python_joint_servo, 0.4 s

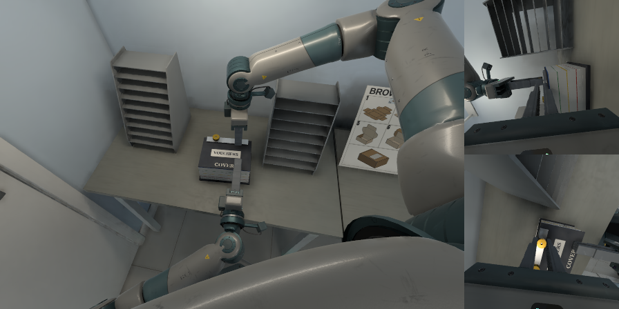R joints 92 37 -114 108 -97 68 2, 558 -191 119, 0 0 -100, -94 34 0, 22. L joints 11 9 -78 105 -73 -56 -9, 464 -157 110, 92 -40 1, 1 -1 -100, 10. Torso joints 738. Base. Camera 122 -23 711, 53 -18 -83, -31 -95 0
right.servo_j([1.597, 0.652, -1.985, 1.893, -1.684, 1.188, 0.033])
right.gripper.move(0.022)
left.servo_j([0.183, 0.163, -1.353, 1.835, -1.271, -0.974, -0.162])
left.gripper.move(0.010)
torso.move(0.738)
base.move(0.000, 0.000, 0.000)

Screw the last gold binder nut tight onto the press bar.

right.servo_j([1.579, 0.660, -1.958, 1.892, -1.691, 1.206, 0.959])
right.gripper.move(0.000)
left.servo_j([0.184, 0.164, -1.355, 1.834, -1.261, -0.976, -0.165])
left.gripper.move(0.011)
